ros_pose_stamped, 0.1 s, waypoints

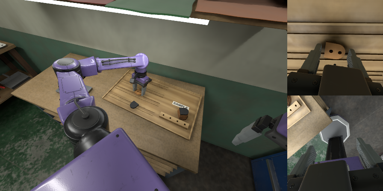R 327 -66 328, 0 0 -100, 0 -100 0, 94. L 399 461 28, -16 -5 -99, 20 -98 2, 60. Base. Head 50 51. Camera 100 59 598, 41 48 -78, 77 -64 0
right_pose: {position: {x: 0.3268, y: -0.0658, z: 0.3276}, orientation: {x: 1.000, y: 0.000, z: 0.000, w: 0.000}}
right_gripper: {position: 0.0940}
left_pose: {position: {x: 0.3992, y: 0.4609, z: 0.0278}, orientation: {x: 0.992, y: 0.098, z: -0.082, w: 0.017}}
left_gripper: {position: 0.0599}
base: {forward: 0.0000, left: 0.0000, turn_left: 0.000}
head: {pan: 0.871, tilt: 0.888}

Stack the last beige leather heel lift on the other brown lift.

right_pose: {position: {x: 0.3260, y: -0.0660, z: 0.3278}, orientation: {x: 1.000, y: 0.000, z: 0.000, w: 0.000}}
left_pose: {position: {x: 0.3988, y: 0.4611, z: 0.0258}, orientation: {x: 0.992, y: 0.098, z: -0.073, w: 0.015}}
base: {forward: -0.0006, left: 0.0000, turn_left: 0.000}
head: {pan: 0.858, tilt: 0.878}
